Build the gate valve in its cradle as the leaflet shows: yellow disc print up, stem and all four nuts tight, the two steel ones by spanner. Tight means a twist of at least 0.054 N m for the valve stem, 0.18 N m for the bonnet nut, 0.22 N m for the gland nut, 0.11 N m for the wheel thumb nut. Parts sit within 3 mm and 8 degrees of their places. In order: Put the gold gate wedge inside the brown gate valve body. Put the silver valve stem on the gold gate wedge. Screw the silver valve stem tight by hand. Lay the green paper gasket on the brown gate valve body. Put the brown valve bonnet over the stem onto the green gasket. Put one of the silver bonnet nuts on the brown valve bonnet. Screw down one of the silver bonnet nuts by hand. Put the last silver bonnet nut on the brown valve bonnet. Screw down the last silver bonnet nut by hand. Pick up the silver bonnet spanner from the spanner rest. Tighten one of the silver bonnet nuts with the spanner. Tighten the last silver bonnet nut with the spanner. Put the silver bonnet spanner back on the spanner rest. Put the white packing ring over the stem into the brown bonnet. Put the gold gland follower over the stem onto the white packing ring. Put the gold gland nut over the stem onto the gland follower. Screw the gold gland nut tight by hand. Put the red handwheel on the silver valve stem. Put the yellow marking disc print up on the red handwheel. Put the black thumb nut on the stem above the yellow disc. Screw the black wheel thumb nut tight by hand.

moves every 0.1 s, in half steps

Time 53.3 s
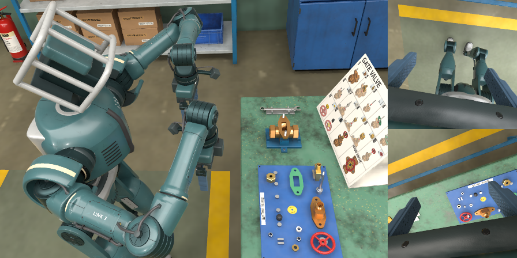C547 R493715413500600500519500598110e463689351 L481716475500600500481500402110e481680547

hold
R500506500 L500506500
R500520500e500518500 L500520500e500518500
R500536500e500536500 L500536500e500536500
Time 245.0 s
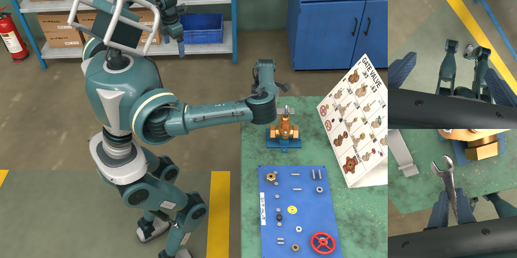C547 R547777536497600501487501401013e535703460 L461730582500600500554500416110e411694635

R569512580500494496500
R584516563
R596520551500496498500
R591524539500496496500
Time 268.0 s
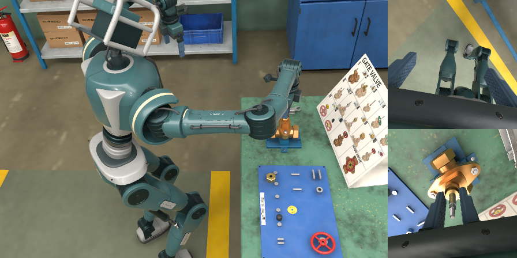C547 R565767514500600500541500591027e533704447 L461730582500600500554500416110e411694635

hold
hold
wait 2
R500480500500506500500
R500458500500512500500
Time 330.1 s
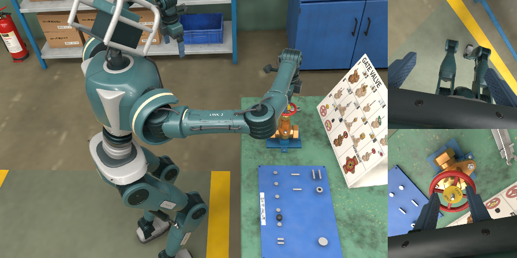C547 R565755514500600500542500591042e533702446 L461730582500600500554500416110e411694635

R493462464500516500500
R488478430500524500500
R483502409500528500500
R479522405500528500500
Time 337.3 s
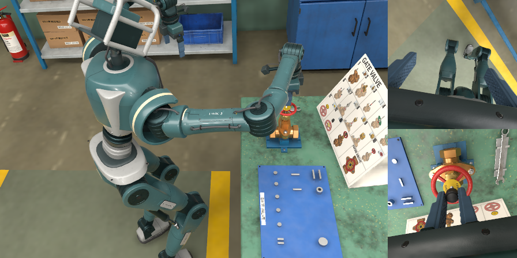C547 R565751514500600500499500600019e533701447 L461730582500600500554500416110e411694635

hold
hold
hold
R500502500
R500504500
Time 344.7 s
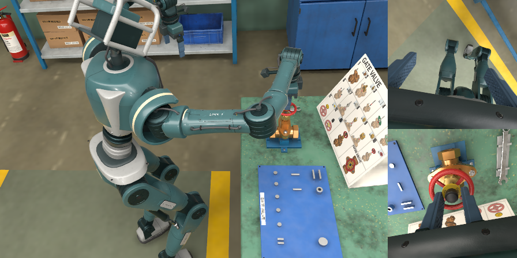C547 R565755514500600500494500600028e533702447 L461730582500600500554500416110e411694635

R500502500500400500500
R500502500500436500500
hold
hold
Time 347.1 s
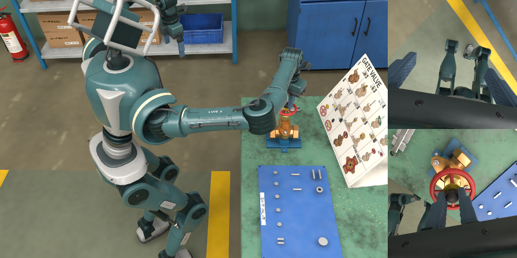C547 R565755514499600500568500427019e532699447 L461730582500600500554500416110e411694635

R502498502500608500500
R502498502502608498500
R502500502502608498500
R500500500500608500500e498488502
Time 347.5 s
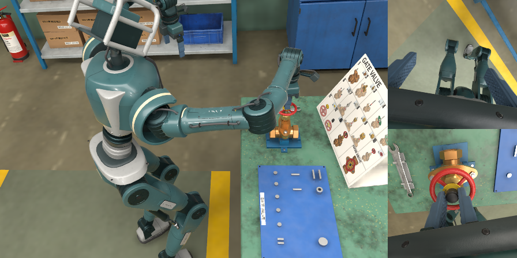C547 R566755514500600500495500400019e532698447 L461730582500600500554500416110e411694635

R500498500500608500500
R500498500500608500500
R500498500500608500500
R500498500500608500500
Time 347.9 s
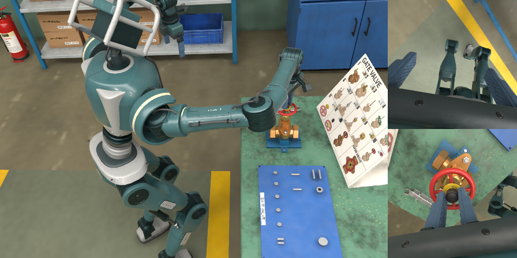C547 R566755514500600500424500435019e532696447 L461730582500600500554500416110e411694635

R500498500500608498500
R500498500500608498500e496486500
R500500500500600500500
R500500500500562500500
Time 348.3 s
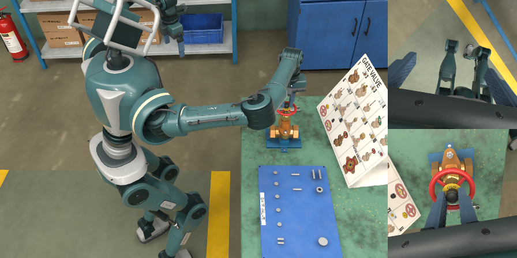C547 R565755514500600500400500503019e531694448 L461730582500600500554500416110e411694635

R500498500500524500500
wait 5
R498498500
hold
hold
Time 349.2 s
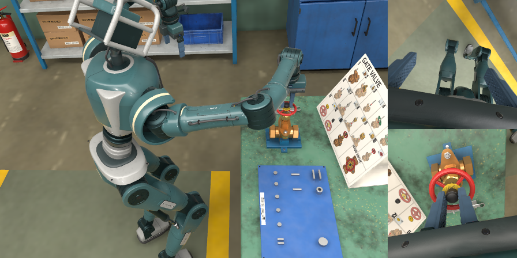C547 R565755514500600500400500508019e531694448 L461730582500600500554500416110e411694635

R500498500500500500515
R500498500500500500509
hold
hold
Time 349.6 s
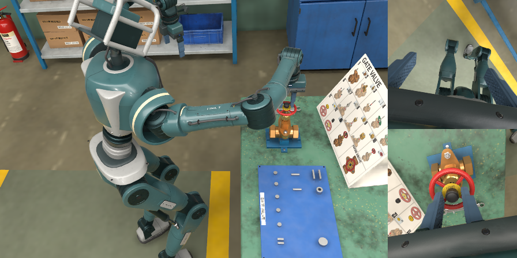C547 R565755514500600500400500508028e531694448 L461730582500600500554500416110e411694635

R500500500500492500500
R498500500500454500500
R500500500500414500500
R500500500500396500500
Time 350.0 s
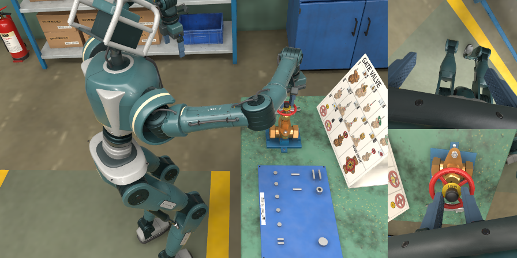C547 R565755514500600500406500466028e531695447 L461730582500600500554500416110e411694635

R500502500500394500500
R500502500500394500500e500502498
R502500500500392500500
R500500500500392500500
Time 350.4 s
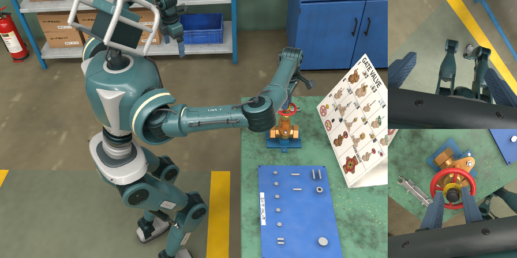C547 R566755514500600500459500409028e532696447 L461730582500600500554500416110e411694635

R500502500500392500500
R500500500500392500500
R500500500500392500500
R500500500500392500500e500502498
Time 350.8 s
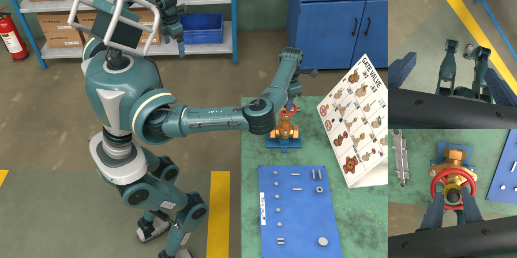C547 R565755515500600500538500408028e532699447 L461730582500600500554500416110e411694635

R500500500500392500500
R500498500500394500500
R500500500500394500500
R500500500500392500500
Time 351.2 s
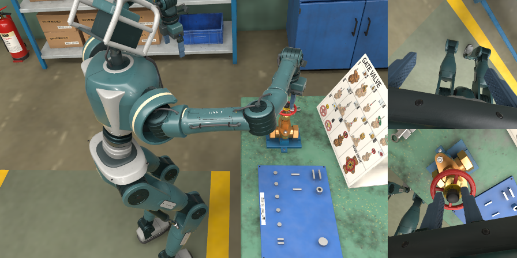C547 R565755515500600500593500463028e532700447 L461730582500600500554500416110e411694635

R500500500500392500500e500502500
R500500498500392500500
R500498500500392500500
R500500500500392500500
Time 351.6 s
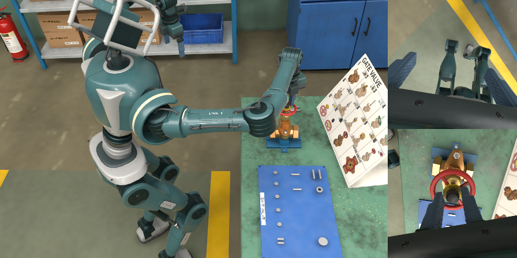C547 R565755514500600500591500542028e532701447 L461730582500600500554500416110e411694635

R500500500500392500500e500502498
R500502500500392500500
R500500502500392500500
R500500500500394500500
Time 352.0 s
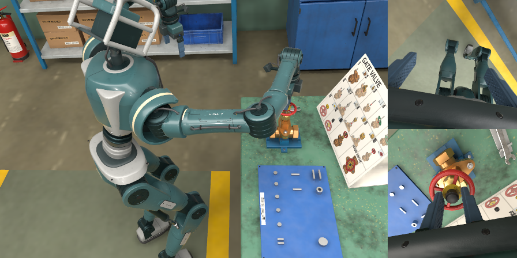C547 R565755514500600500533500594028e533702447 L461730582500600500554500416110e411694635

R500500500500394500500
R500502500498392500500e500500502
R500500500500398500500
R500498500500436500500
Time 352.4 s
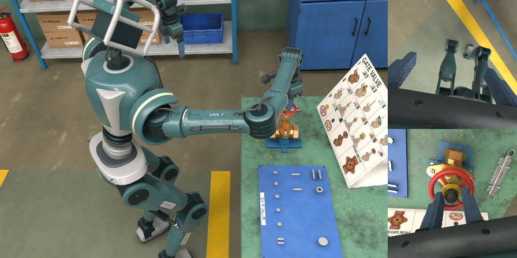C547 R565755514500600500460500592028e533703447 L461730582500600500554500416110e411694635

hold
hold
R500500502500500500484
hold
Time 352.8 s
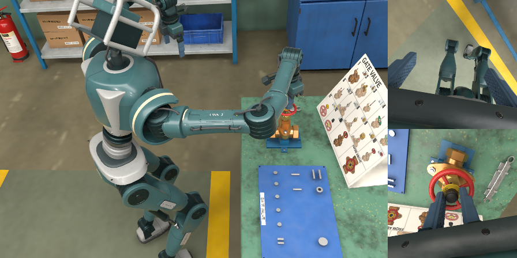C547 R565755514501600500456500590020e533703447 L461730582500600500554500416110e411694635

hold
hold
R500500500500508500500
R500502500500546500493
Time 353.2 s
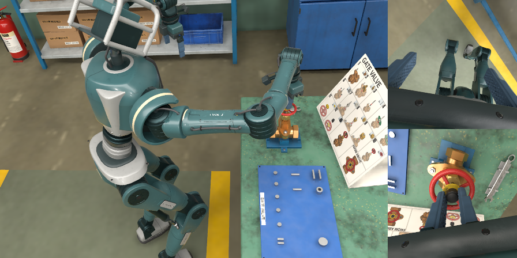C547 R565755514501600500462500593019e533703447 L461730582500600500554500416110e411694635

R500502500500586500500
R500502500500604500500e498492498
R500500500500606500500
R498500500500606500500
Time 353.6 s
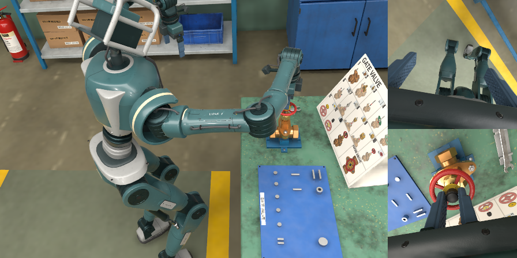C547 R565755514500600500537500593019e533702447 L461730582500600500554500416110e411694635

R498502502500608500500
R498502502500608500500
R498502500502608500500e498490498
R500502500502608500500
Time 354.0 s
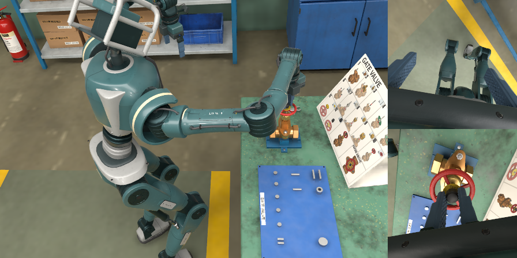C547 R565755514501600500593499538019e532701446 L461730582500600500554500416110e411694635

R500500502500608502500
R500500502500608502500
R498500502500608500500
R498500502502608500500
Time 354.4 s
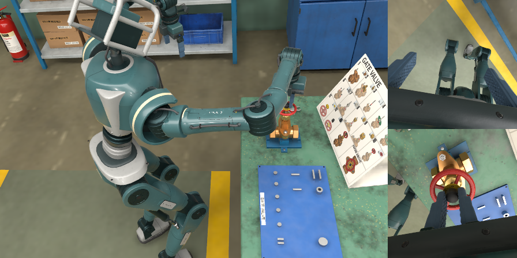C547 R565755515500600499591500459019e532700447 L461730582500600500554500416110e411694635

R498500502502606500500e498490500
R498500502500606500500
R500500502500608500500
R500500500502608500500
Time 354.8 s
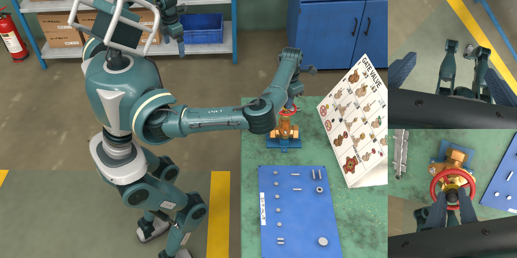C547 R565755514500600500534500406019e532698447 L461730582500600500554500416110e411694635

R500500500502608500500
R500500500500608500500e498490500
R500500502500608500500
R500500502500608500500
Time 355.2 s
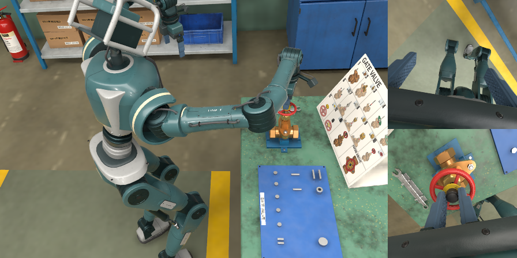C547 R566755514500600500456500410019e532697447 L461730582500600500554500416110e411694635

R500500500502608500500
R500500500502608500500
R500500500500608500500e498488504
R500502500500608500500
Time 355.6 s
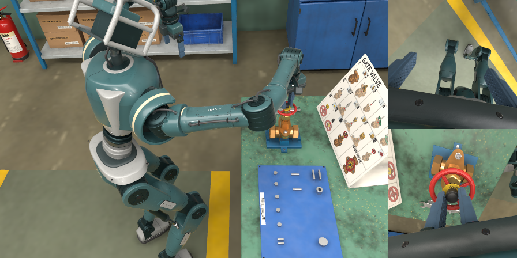C547 R565755514500600500405500470019e531696447 L461730582500600500554500416110e411694635

R500502500500600500500
R500502500500562500500
R500502500500522500500
R500500500500504500500
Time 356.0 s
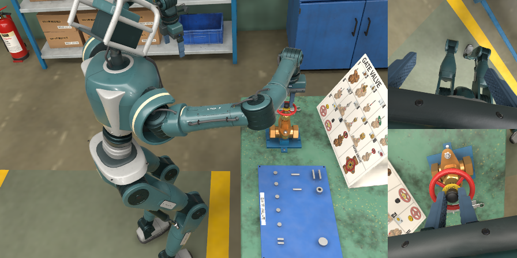C547 R565755514500600500400500507019e531695447 L461730582500600500554500416110e411694635

hold
R500500500500500500515
R500502500500500500509
hold
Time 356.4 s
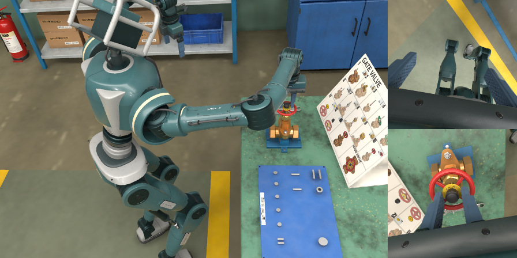C547 R565755514500600500400500508028e531695447 L461730582500600500554500416110e411694635

R500500500
R500498500500492500500
R500498500500456500500
R500500502500416500500
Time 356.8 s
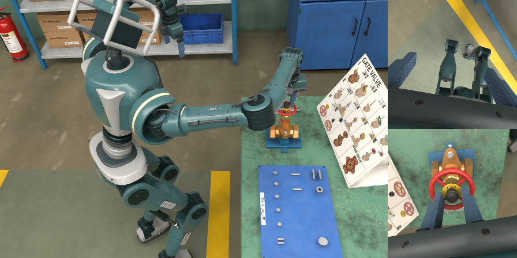C547 R565755514500600500401500485028e531695447 L461730582500600500554500416110e411694635

R500500500500396500500
R500500500500392500500e500502498
R500500500500392500500
R500500500500392500500
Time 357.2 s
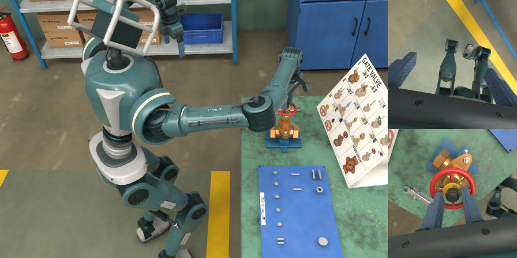C547 R565755514500600500442500419028e532696447 L461730582500600500554500416110e411694635

R500502500500392500500
R500500500500392500500
R500500500500392500500
R500500500500394500500e500502500
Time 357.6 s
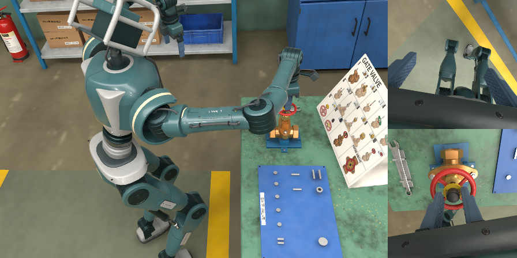C547 R565755515499600500519500402028e532699447 L461730582500600500554500416110e411694635

R500500500500394500500
R500498500500392500500
R500500500500392500500
R500500500502392500500
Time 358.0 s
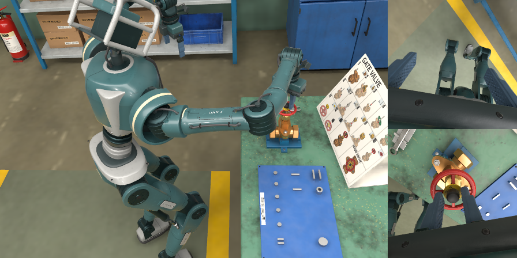C547 R565755515500600500584500445028e532700447 L461730582500600500554500416110e411694635

R500502500500392500500e500502498
R500502500500392500500
R500500502500392500500
R500500500500392500500
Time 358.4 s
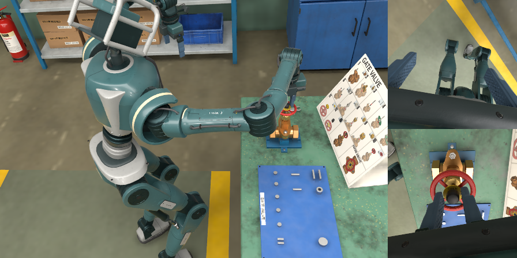C547 R565755515500600500597500523028e532701447 L461730582500600500554500416110e411694635

R500500500500392500500
R500500500500394500500e500500500
R500500500500394500500
R500498500500392500500
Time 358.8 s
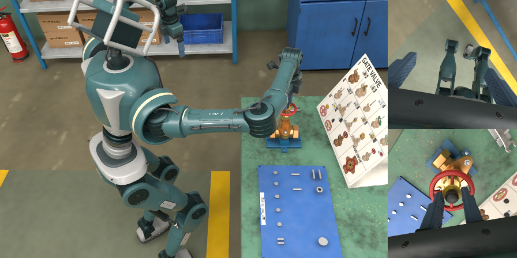C547 R565755514500600500551500586028e533701447 L461730582500600500554500416110e411694635

R500500500500392500500
R500500500500392500500
R500500500498392500500e500500502
R500500500500400500500
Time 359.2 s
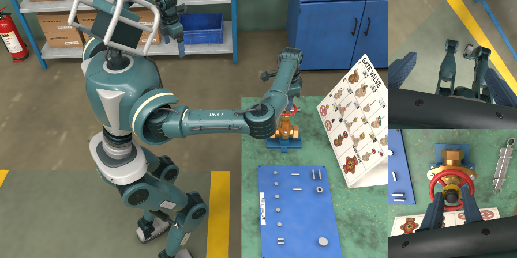C547 R565755514500600500474500597028e533703447 L461730582500600500554500416110e411694635

R500498500500438500500
R500500498500478500500
R500500500500496500500
R500500500500500500484
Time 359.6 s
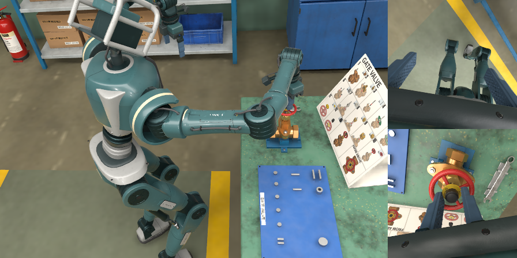C547 R565755514500600500456500590028e533703446 L461730582500600500554500416110e411694635

hold
hold
hold
R500500502500508500500
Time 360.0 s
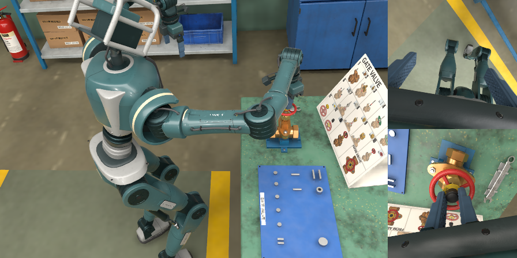C547 R565755514500600500457500590019e533703446 L461730582500600500554500416110e411694635

R500500502500544500492
R500500500500584500500
R500500500500604500500e498492498
R500500500500608500500
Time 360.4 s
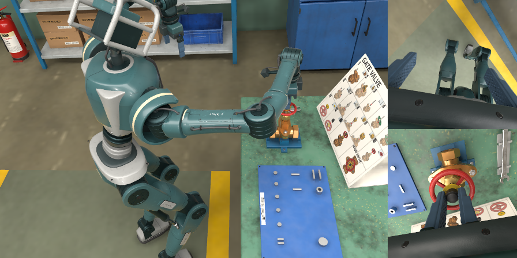C547 R565755514500600500508500600019e533702447 L461730582500600500554500416110e411694635

R500500500500608500500
R500500500500608500500
R500500502500608500500
R500500502500608500500e498490500
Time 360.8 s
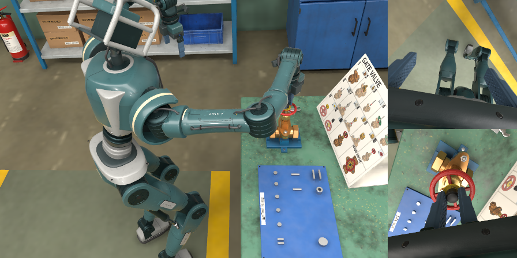C547 R565755514500600499583500555019e533702447 L461730582500600500554500416110e411694635

R498500500500608500500
R498500500500608500500
R500500500500606500500
R500500500500606500500
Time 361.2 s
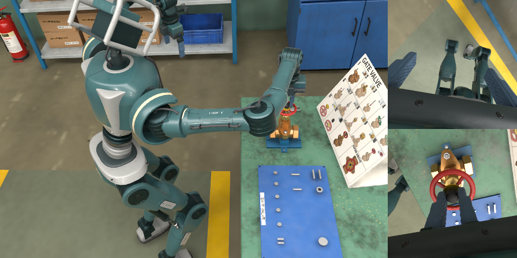C547 R565755515500600499598500479019e532700447 L461730582500600500554500416110e411694635

R500500502500608500500e498490502
R500500502502608500500
R498500502502608500500
R500500502500608500500
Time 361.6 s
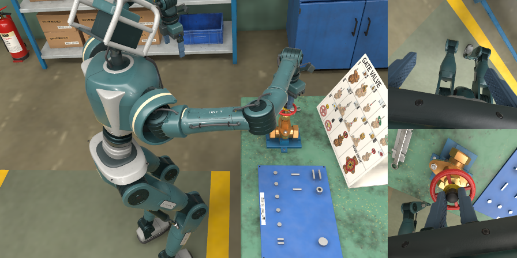C547 R565755514500600500552500415019e532699447 L461730582500600500554500416110e411694635

R500500502500608500500
R498500500502608500500e498490498
R498502500502608500500
R498502502500608500500
